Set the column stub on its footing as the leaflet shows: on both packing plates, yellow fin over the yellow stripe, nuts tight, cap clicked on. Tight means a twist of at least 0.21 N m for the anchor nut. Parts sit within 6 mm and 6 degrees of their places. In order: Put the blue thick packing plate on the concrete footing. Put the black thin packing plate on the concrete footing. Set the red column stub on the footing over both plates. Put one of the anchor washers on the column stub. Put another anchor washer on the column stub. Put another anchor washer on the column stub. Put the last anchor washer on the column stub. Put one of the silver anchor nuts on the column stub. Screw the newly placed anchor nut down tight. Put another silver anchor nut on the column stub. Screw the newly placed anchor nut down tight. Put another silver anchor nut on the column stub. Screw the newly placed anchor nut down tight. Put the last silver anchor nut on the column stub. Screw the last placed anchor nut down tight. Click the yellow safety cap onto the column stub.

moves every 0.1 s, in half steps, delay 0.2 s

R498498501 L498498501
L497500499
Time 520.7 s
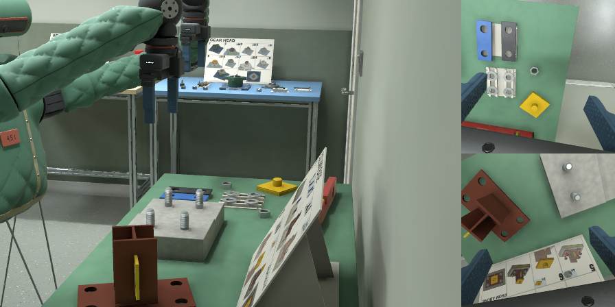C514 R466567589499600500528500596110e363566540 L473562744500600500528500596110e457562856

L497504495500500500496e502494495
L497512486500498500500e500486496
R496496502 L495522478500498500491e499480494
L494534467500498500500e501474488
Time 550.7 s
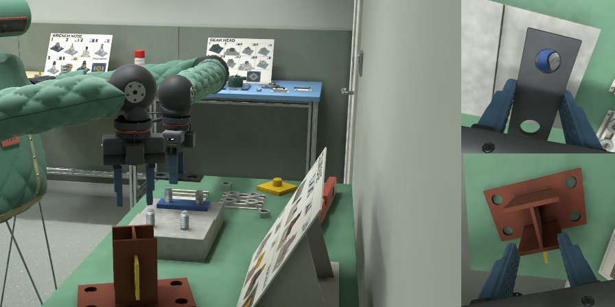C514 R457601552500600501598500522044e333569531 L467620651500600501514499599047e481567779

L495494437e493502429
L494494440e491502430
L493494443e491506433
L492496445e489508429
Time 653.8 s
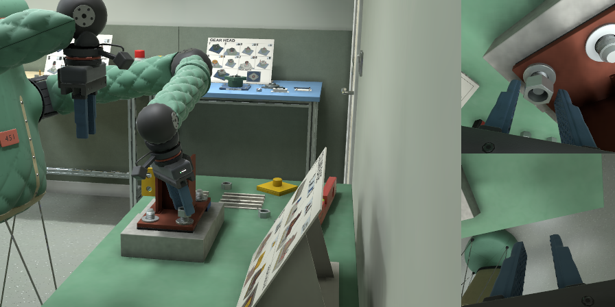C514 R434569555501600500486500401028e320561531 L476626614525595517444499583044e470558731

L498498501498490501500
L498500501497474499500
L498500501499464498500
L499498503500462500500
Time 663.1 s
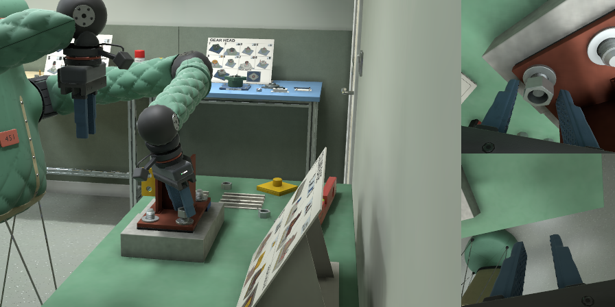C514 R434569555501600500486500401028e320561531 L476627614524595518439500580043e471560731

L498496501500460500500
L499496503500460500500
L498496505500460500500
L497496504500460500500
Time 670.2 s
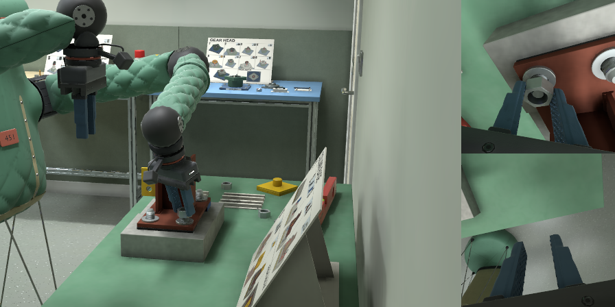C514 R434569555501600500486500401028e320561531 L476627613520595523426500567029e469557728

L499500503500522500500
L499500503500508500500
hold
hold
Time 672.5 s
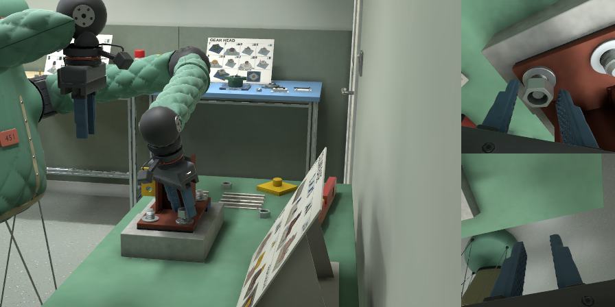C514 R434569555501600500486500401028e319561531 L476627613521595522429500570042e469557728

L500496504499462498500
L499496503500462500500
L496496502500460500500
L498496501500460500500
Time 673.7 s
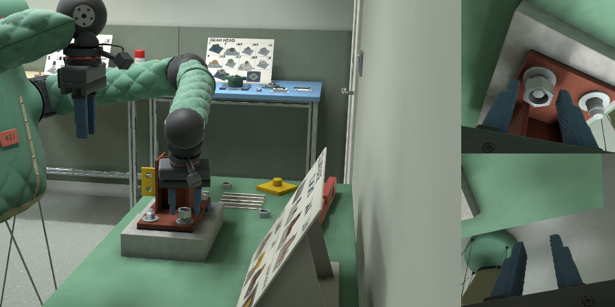C514 R434569555501600500486500401028e319561531 L476627614496595530401500489042e468561724

L496496502500460500500
L496496502500460500500
L497496504500462500500
L499496503500460500500e499512494
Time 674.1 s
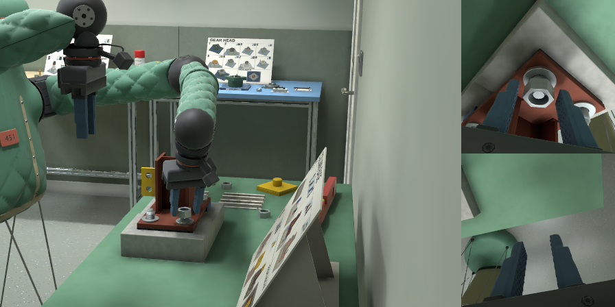C514 R434569555501600500486500401028e319561531 L476627614487595528409500459042e469562725

L498496501498460501500
L499496503500460500500
L497496504500462500500
L497496504500460500500
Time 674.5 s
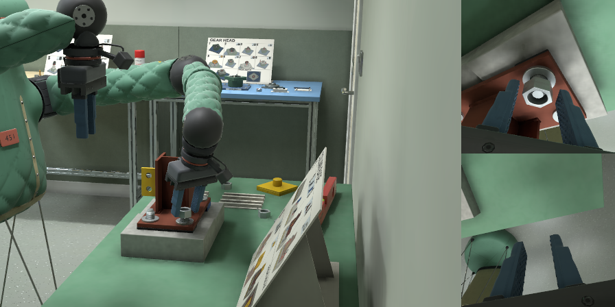C514 R434569555501600500486500401028e319560531 L476627614480595523425500434042e470563727

L497496504500460500500
L498498501500466500500
L498496501498480501500
hold
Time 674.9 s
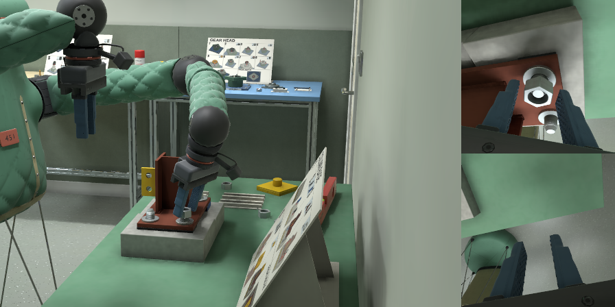C514 R434569555501600500486500401028e319561531 L476627614474595516447500415042e471563731

hold
L497498504500500500496
hold
hold
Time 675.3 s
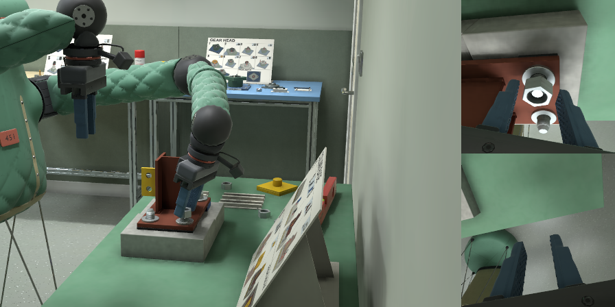C514 R434569555501600500486500401028e319561531 L476627614472595513455499411042e472563732

hold
L499496503499500498496
hold
L499496503500500500496
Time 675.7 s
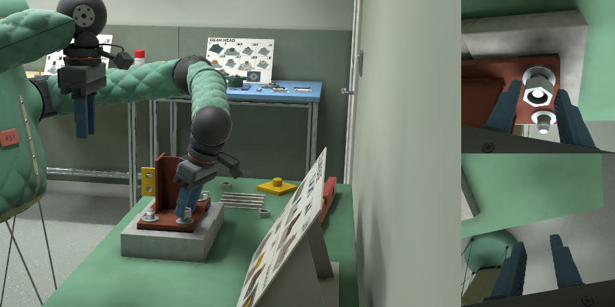C514 R434569555501600500486500401028e319561531 L476627614472595513455499410034e472563732

hold
L497498504500500500496
hold
L497498504500500500496
hold
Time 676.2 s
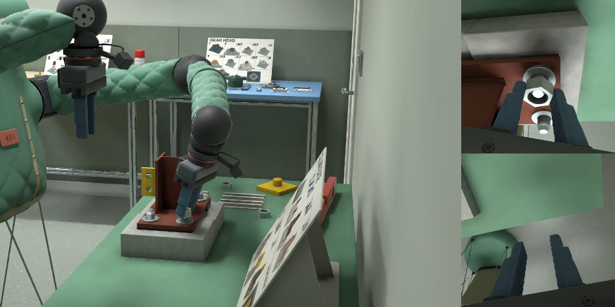C514 R434569555501600500486500401028e319561531 L476627614472595513455499410030e472563733

hold
L497496504500516500500
L497496504500534500500
L497496504500540500500
L497498504500540500500
L497498504500540500500
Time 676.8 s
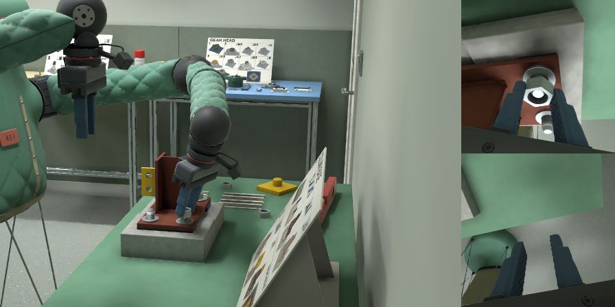C514 R434569555501600500486500401028e319561531 L476627614474595516445500416029e471563731

L497498504500540500500
L499498503500540500500e485504471
L499498503500540500500
L497498504500542500500
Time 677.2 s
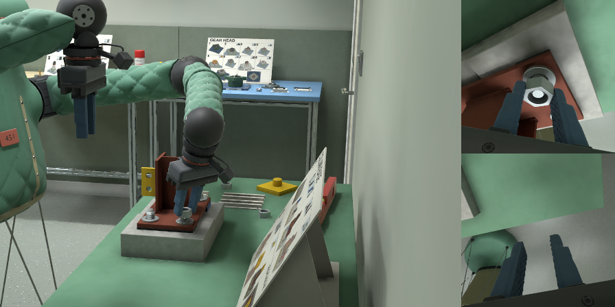C514 R434569555501600500486500401028e319561531 L476627614481595524421500439029e469562727

L499498503500540500500
L499498503500540500500
L499498503500540500500
L499498503500540500500
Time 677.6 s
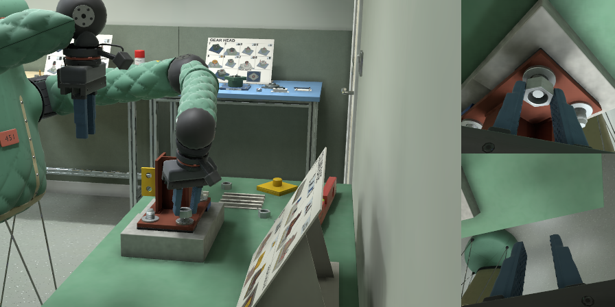C514 R434569555501600500486500401028e320561531 L476627614488595528408500462029e468562725

L499498503498538501500
L499498503498540501500
L499500503500538500500
L499500503500540500500
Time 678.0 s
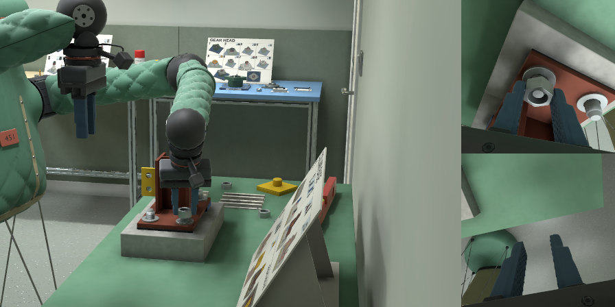C514 R434569555501600500486500401028e320561531 L476627614497595531400500491029e468561724

L500500504498540501500
L500498504500540500500
L500498504500538500500
L499498503500540500500
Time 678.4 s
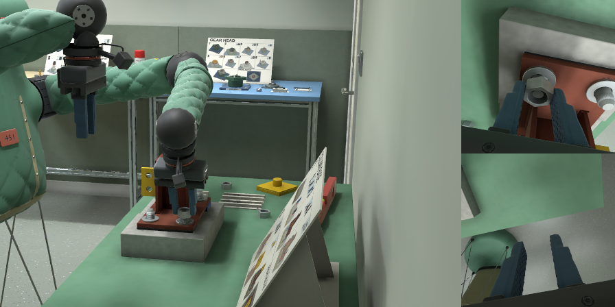C514 R434569555501600500486500401028e320560531 L476627614506595530402500521029e468560724

L499498503500540500500
L499498503500540500500
L499498503500538500500
L499498503500538500500
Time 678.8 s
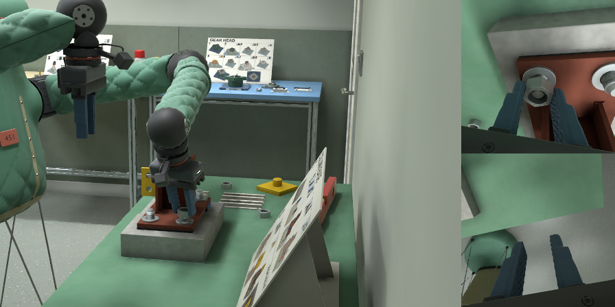C514 R434569555501600500486500401028e320560531 L476627614515595527413500549029e468559726

L499498503500540500500
L499498503498540501500
L499498503500538500500
L499498503500522500500
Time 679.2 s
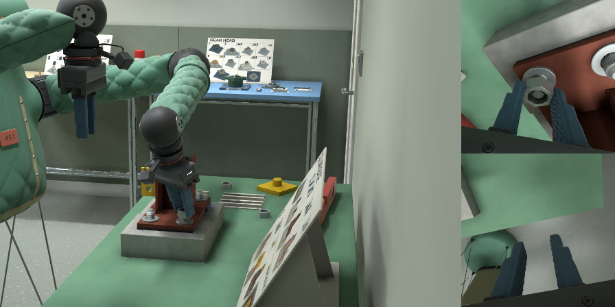C514 R434569555501600500486500401028e320561531 L476627614522595521431500572029e469558729

hold
hold
L499498503500500500515
L499498503500500500513
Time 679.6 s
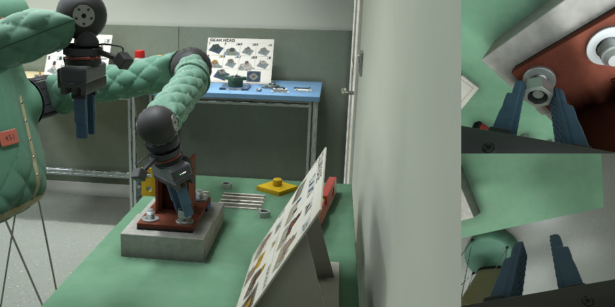C514 R434569555501600500486500401028e320561531 L476627613525595517444500583029e470557731

hold
hold
L497496504500498500500
L497496504500484500500
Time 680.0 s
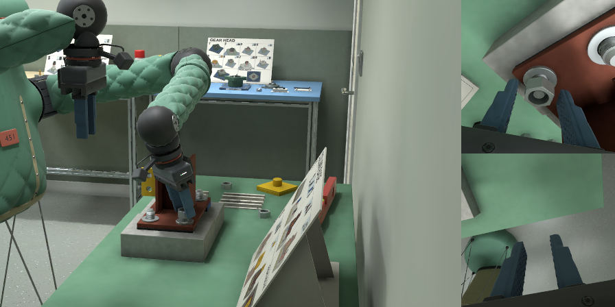C514 R434569555501600500486500401028e320561531 L476628613525595517445500583042e470558731

L497498504499468498500
L498498501499460498500
L498498501500460500500e489510470
L499496503498460501500
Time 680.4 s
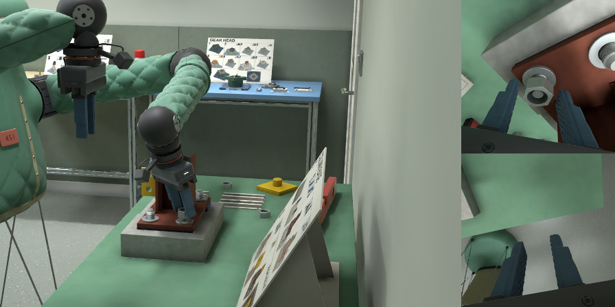C514 R434569555501600500486500401028e319561531 L476628614523595520435500576042e470558729

L499496503500460500500
L497498504500460500500
L497496504500460500500
L497496504500462500500
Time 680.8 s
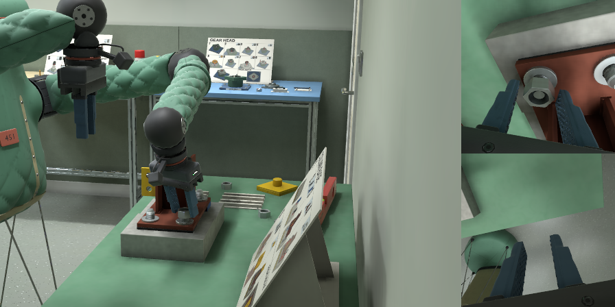C514 R434569555501600500486500401028e319560531 L476628614516595526416500554042e468558726

L497496504500460500500
L497496504500460500500
L499496503500460500500
L499496503500460500500
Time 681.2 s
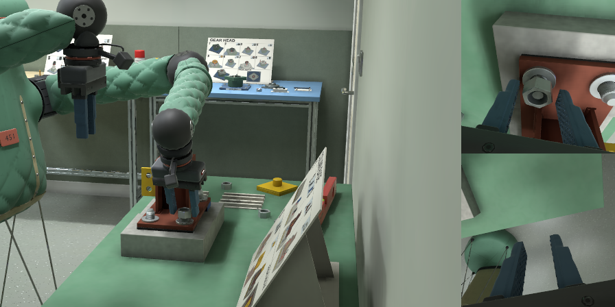C514 R434569555501600500486500401028e319560531 L476628614508595530403500526042e468560725

L499496503500462500500
L499496503500462500500
L496498502498460501500
L497498504498460501500
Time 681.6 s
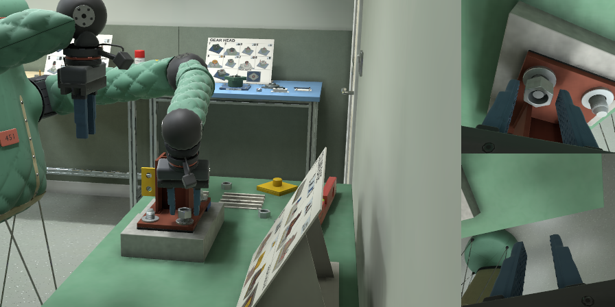C514 R434569555501600500486500401028e319560531 L476627614499595531400500497042e468561724

L499498503500460500500
L499496503500462500500
L496496502500460500500
L497496504500460500500
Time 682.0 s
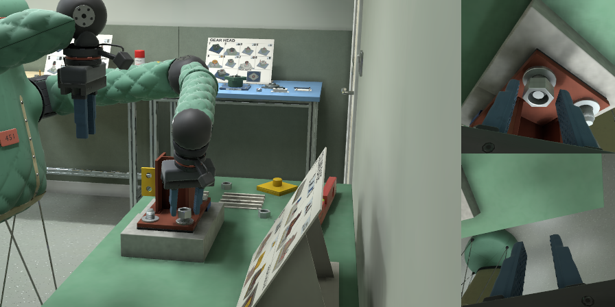C514 R434569555501600500486500401028e319560531 L476628614489595529405499467042e469563725

L497498504500460500500
L499496503500460500500
L499496503500462500500
L499496503500460500500e499506498
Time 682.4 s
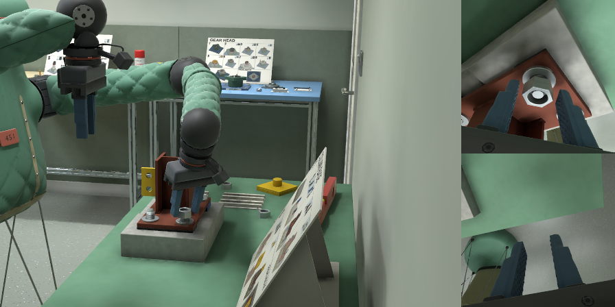C514 R434569555501600500486500401028e319560531 L476628614481595524420499440042e470564727

L499498503500460500500
L497496504500460500500
L496496502500464500500
L499496503500478500500
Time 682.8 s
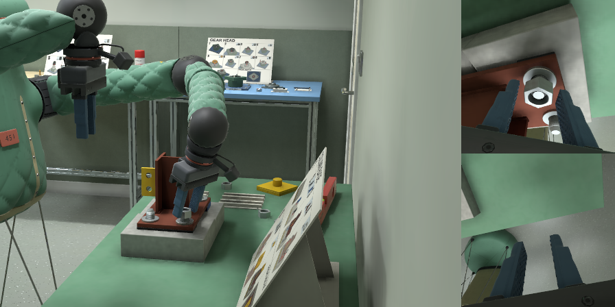C514 R434569555501600500486500401028e319561531 L476628614475595518441500420042e471563730

hold
L499496503497498499500
hold
L497496504500500500500
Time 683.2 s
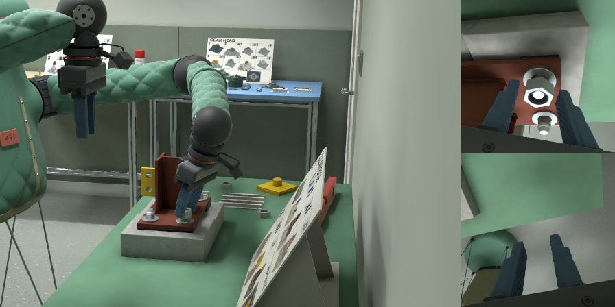C514 R434569555501600500486500401028e319561531 L476627615472595514455500411042e472563732

hold
hold
L499498503500500500496
L498496501
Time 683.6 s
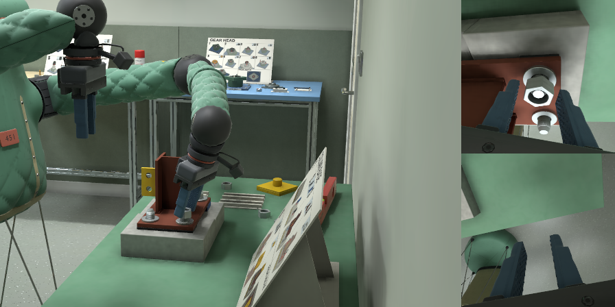C514 R434569555501600500486500401028e319561531 L476627615472595513456500410042e472563733

L496496502
L497496504500500500496
hold
L499496503500500500496
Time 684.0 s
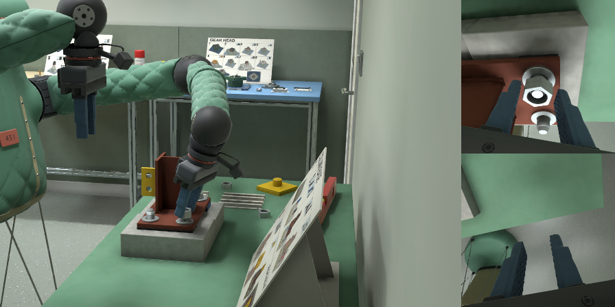C514 R434569555501600500486500401028e319561531 L475627614472595513456500410034e472563732

hold
L499498503499500498496
hold
L498498501500500500496
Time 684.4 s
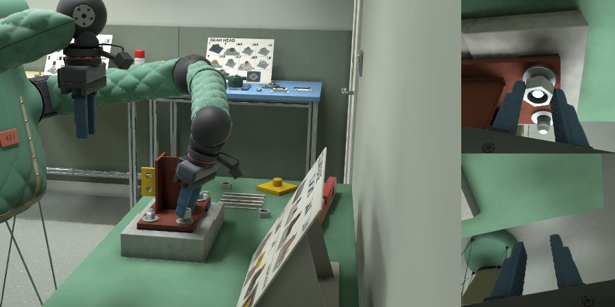C514 R434569555501600500486500401028e319561531 L476627614472595514456500410030e472563732

hold
hold
L499498503498516501500
L499498503498532501500
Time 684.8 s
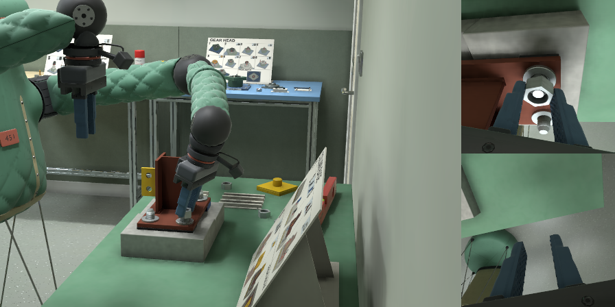C514 R434569555501600500486500401028e319561531 L476627614472595514456500410029e472563732

L499498503500540500500
L499498503500540500500
L499498503498540501500
L499496503497540499500
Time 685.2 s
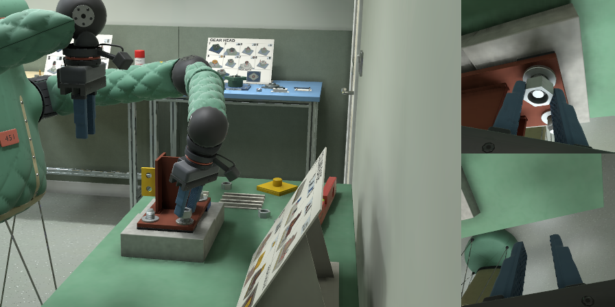C514 R434569555501600500486500401028e319561531 L476627614477595520434500425029e471563729

L499496503499540498500
L499496503500540500500
L498496501500540500500
L498498501500540500500
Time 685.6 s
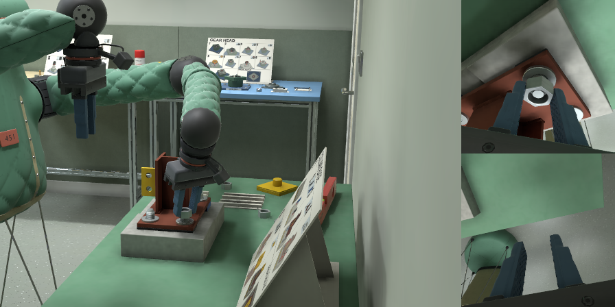C514 R434569555501600500486500401028e320561531 L476627614483595526416500445029e470563727

L498498501498540501500
L498498501498540501500
L499498503500540500500
L498498501500538500500
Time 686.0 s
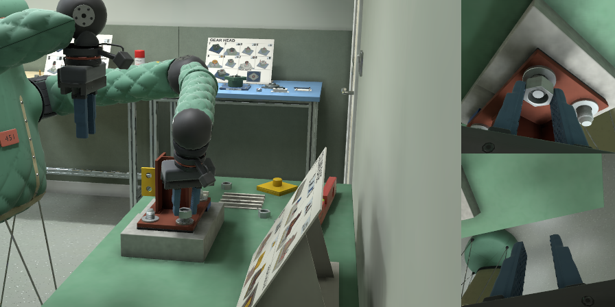C514 R434569555501600500486500401028e320561531 L476627614491595529404500472029e469562725

L498498501500538500500
L498498501498540501500
L498498501498540501500
L499498503500540500500
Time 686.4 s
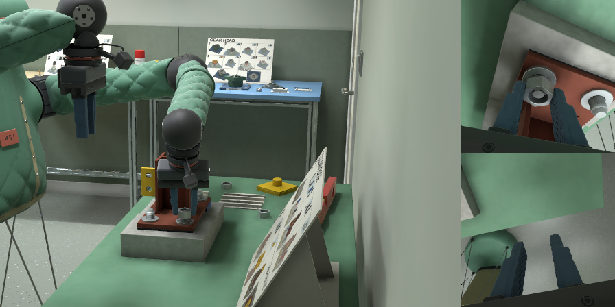C514 R434569555501600500486500401028e320561531 L476627614500595531400500502029e468562724

L499498503500540500500
L498500501498540501500
L498500501498540501500e496500488
L498500501500540500500
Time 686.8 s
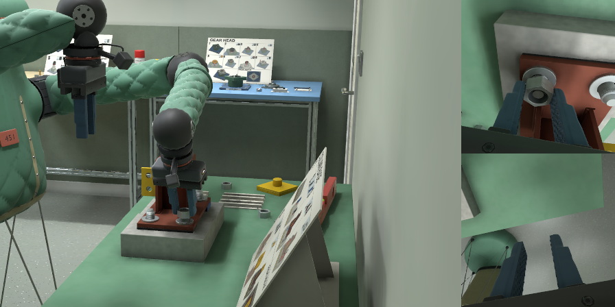C514 R434569555501600500486500401028e320561531 L476627614510595529405500531029e468560725

L498500501500540500500
L498498501500540500500
L498498501500540500500
L498498501500538500500
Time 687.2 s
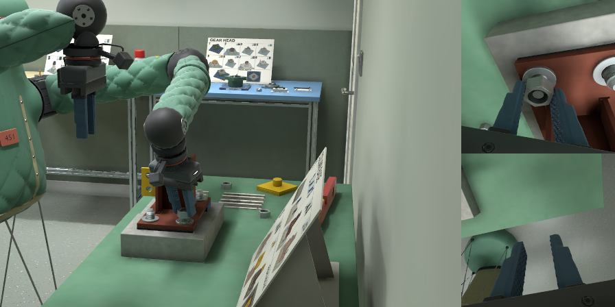C514 R434569555501600500486500401028e320561531 L476628614519595524421500561029e468558727

L498500501498538501500
L498500501498538501500
L498500501500524500500
hold
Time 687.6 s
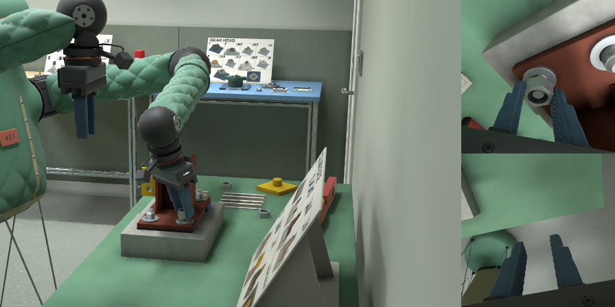C514 R434569555501600500486500401028e320561531 L476628614524595519439500579029e469557729

hold
L499498503
hold
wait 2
L499496503
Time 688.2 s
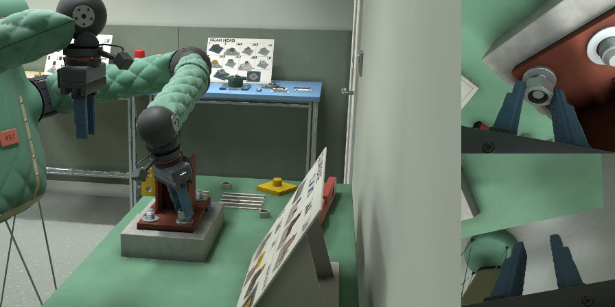C514 R434569555501600500486500401028e319561531 L476628614525595517445500583029e470557731

hold
hold
hold
L499496503500500500514
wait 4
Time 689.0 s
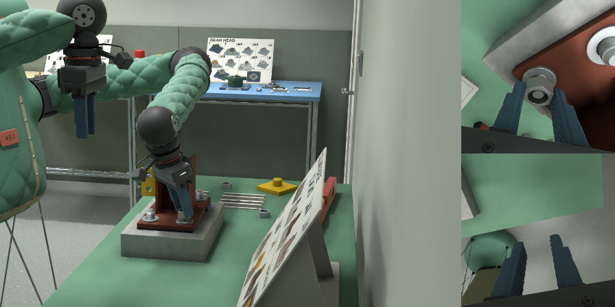C514 R434569555501600500486500401028e320560531 L476628614526595517445500584040e470557731

L497498504500488500500
L496500502500472500500
L496500502500464500500
L496498502498460501500
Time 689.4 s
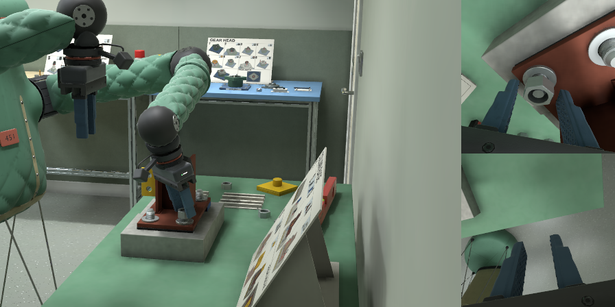C514 R434569555501600500486500401028e319560531 L476628614524595519440500580043e470557730

L497496504499460498500
L499496503499460498500
L497496504500460500500
L497496504500462500500
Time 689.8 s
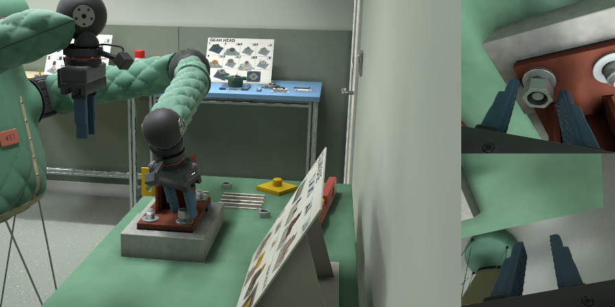C514 R434569555501600500486500401028e320560531 L476628614517595525417500555043e469558727

L498496501500460500500
L498496501500460500500
L499496503500462500500
L497496504500460500500
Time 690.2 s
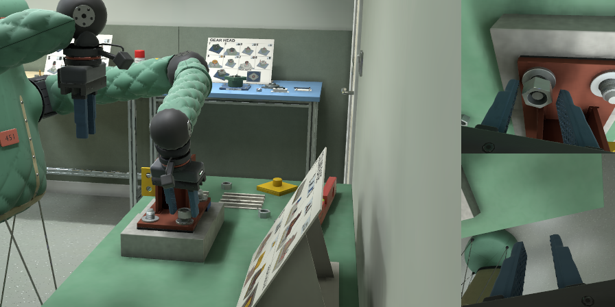C514 R434569555501600500486500401028e319560531 L476628614510595529405500532043e468560725

L500496504500460500500
L500498504500460500500
L499498503498462501500
L496498502498462501500
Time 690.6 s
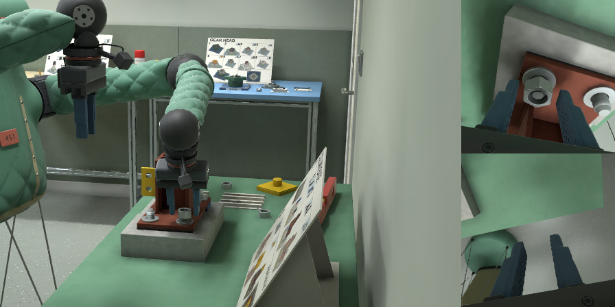C514 R434569555501600500486500401028e319560531 L476628614501595531400500503043e468561724

L497496504500460500500
L499496503500460500500
L499496503500460500500
L497496504500460500500
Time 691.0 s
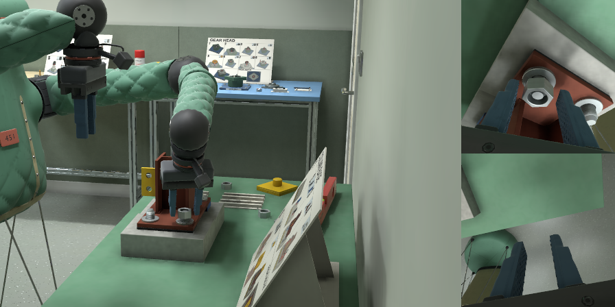C514 R434569555501600500486500401028e319560531 L476628614491595529404500474043e469563724

L497496504500460500500
L497496504500460500500
L498498501500462500500e497508490
L498498501500462500500
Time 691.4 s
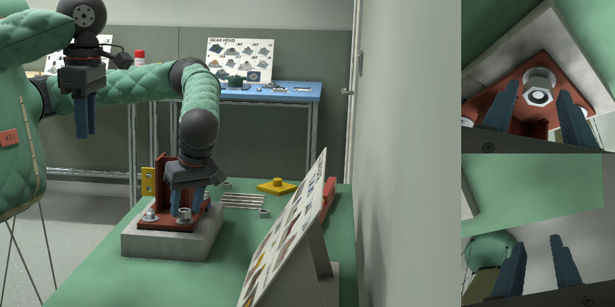C514 R434569555501600500486500401028e319560531 L476628614483595526416500446043e470564726

L499496503500460500500
L497496504498460501500
L497496504500460500500
L499496503500460500500
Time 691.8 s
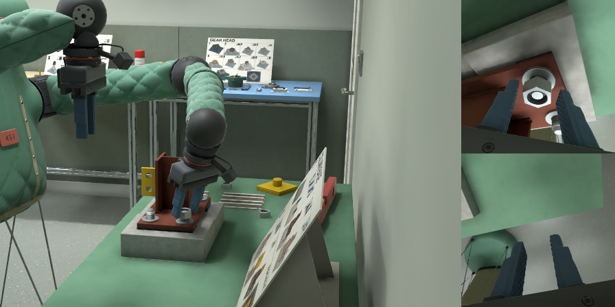C514 R434569555501600500486500401028e319560531 L476628614476595520435500424043e470563728

L499496503500470500500
hold
hold
L497496504499500498496
